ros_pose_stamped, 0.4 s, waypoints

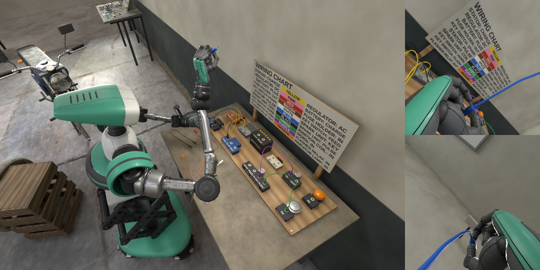R 531 -54 626, 87 16 47, -49 41 77, 2, tips 18 34 106, 19 57 108, 7 45 63, -10 43 56, -22 42 51. L 493 -42 220, 18 -98 9, -98 -18 0, 13, tips 18 -27 106, 18 -67 107, 7 -43 70, -10 -40 61, -22 -40 55. Base. Camera 153 -768 984, 26 65 -72, 89 -45 -8
right_pose: {position: {x: 0.5310, y: -0.0537, z: 0.6260}, orientation: {x: 0.217, y: 0.467, z: 0.496, w: 0.698}}
right_gripper: {position: 0.0016}
right_thumb: {thumb_x: 0.0177, thumb_y: 0.0343, thumb_z: 0.1062}
right_index: {index_x: 0.0188, index_y: 0.0568, index_z: 0.1085}
right_middle: {middle_x: 0.0066, middle_y: 0.0448, middle_z: 0.0629}
right_ring: {ring_x: -0.0103, ring_y: 0.0427, ring_z: 0.0558}
right_little: {little_x: -0.0219, little_y: 0.0417, little_z: 0.0512}
left_pose: {position: {x: 0.4926, y: -0.0422, z: 0.2196}, orientation: {x: 0.518, y: -0.433, z: 0.566, w: 0.472}}
left_gripper: {position: 0.0135}
left_thumb: {thumb_x: 0.0177, thumb_y: -0.0266, thumb_z: 0.1061}
left_index: {index_x: 0.0175, index_y: -0.0668, index_z: 0.1070}
left_middle: {middle_x: 0.0066, middle_y: -0.0432, middle_z: 0.0697}
left_ring: {ring_x: -0.0100, ring_y: -0.0405, ring_z: 0.0615}
left_little: {little_x: -0.0217, little_y: -0.0401, little_z: 0.0550}
base: {forward: 0.0000, left: 0.0000, turn_left: 0.000}

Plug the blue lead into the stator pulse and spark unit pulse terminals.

right_pose: {position: {x: 0.5309, y: -0.0537, z: 0.6261}, orientation: {x: 0.217, y: 0.468, z: 0.496, w: 0.698}}
right_gripper: {position: 0.0000}
right_thumb: {thumb_x: 0.0197, thumb_y: 0.0522, thumb_z: 0.0955}
right_index: {index_x: 0.0225, index_y: 0.0387, index_z: 0.0952}
right_middle: {middle_x: 0.0066, middle_y: 0.0449, middle_z: 0.0628}
right_ring: {ring_x: -0.0104, ring_y: 0.0430, ring_z: 0.0553}
right_little: {little_x: -0.0212, little_y: 0.0408, little_z: 0.0520}
left_pose: {position: {x: 0.4924, y: -0.0391, z: 0.2193}, orientation: {x: 0.518, y: -0.433, z: 0.566, w: 0.472}}
left_gripper: {position: 0.0142}
left_thumb: {thumb_x: 0.0176, thumb_y: -0.0261, thumb_z: 0.1058}
left_index: {index_x: 0.0170, index_y: -0.0678, index_z: 0.1078}
left_middle: {middle_x: 0.0066, middle_y: -0.0440, middle_z: 0.0731}
left_ring: {ring_x: -0.0100, ring_y: -0.0405, ring_z: 0.0647}
left_little: {little_x: -0.0217, little_y: -0.0401, little_z: 0.0580}
